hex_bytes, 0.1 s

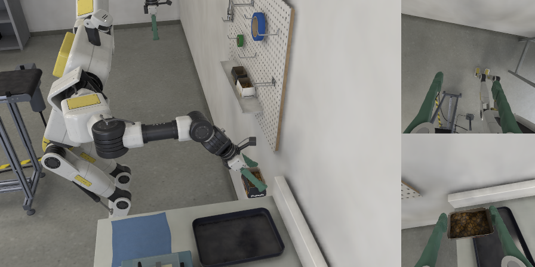R 178 935 992, 63 77 9, 15 0 -99, 106. L -274 748 1948, 0 100 0, 15 0 -99, 124. Camera 1152, -2 59 80, 100 3 0

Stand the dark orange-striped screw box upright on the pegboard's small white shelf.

8666FF7798008008004C6800800800800800800000
